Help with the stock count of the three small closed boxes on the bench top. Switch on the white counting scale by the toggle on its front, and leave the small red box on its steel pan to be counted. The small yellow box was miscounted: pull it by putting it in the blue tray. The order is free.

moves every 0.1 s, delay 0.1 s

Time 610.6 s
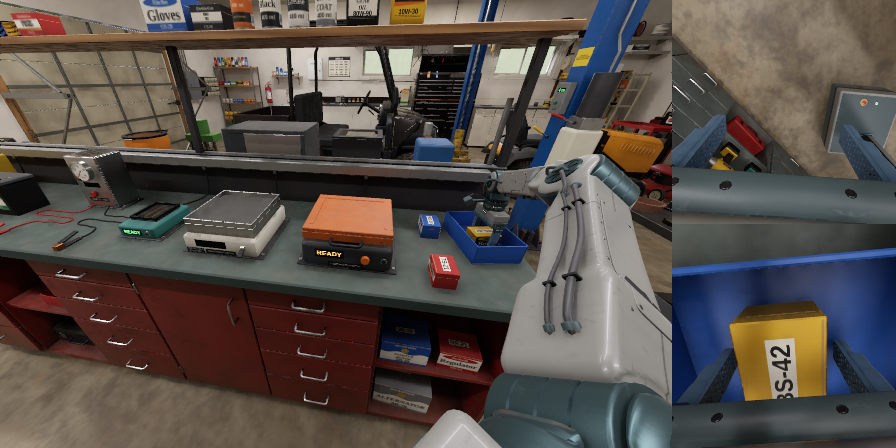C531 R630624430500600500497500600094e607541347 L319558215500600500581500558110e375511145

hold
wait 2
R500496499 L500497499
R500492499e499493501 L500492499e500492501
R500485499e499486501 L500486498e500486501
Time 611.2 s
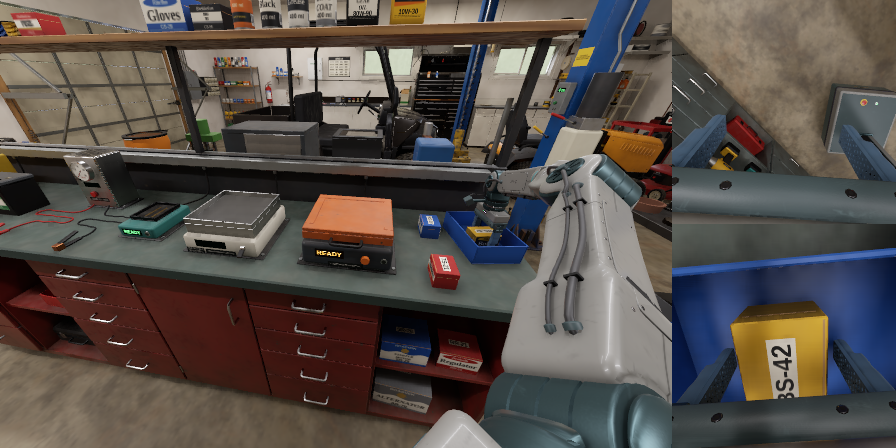C531 R630624430500600500497500600094e608541347 L319558215500600500581500558110e375510145

R500479498e498479501 L501480498e499480501
R500473498e499474501 L501475498e500474501
R500468498e499471500 L500469498e501469502
R500463498e500469499 L500464499e502464504
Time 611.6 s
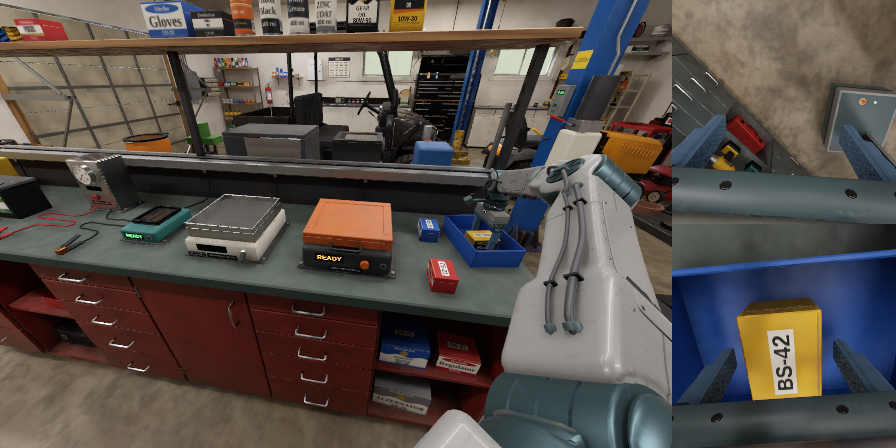C531 R630624430500600500497500600094e608541346 L319558215500600500581500558110e375511144

R500465498e500469499 L500465499e502465503
R500466498e500469500 L501466499e501466503
R500468499e499470501 L501468498e500469502
R500469499e498471501 L500471498e500470501
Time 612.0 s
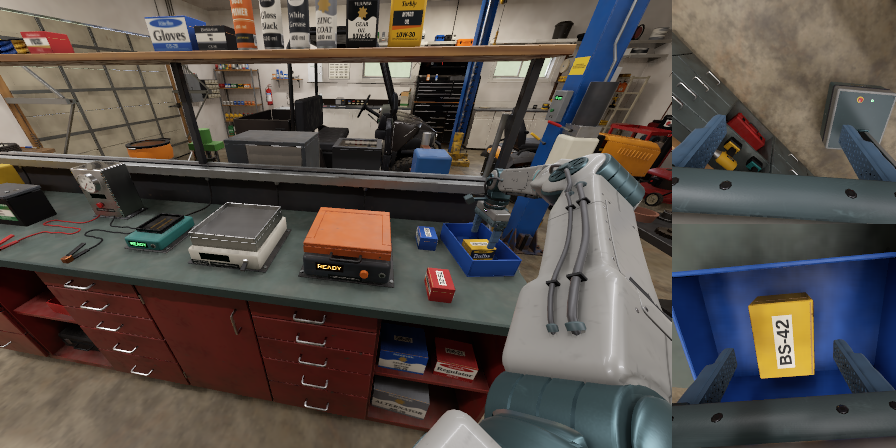C531 R630623430500600500497500600094e608541346 L319557215500600500581500558110e376509145

R500470499e498471501 L500471498e500471501
R500469498e499471501 L500471499e500470502
R500470498e499471501 L500471499e500470501
R500470498e499471501 L500471499e500470501
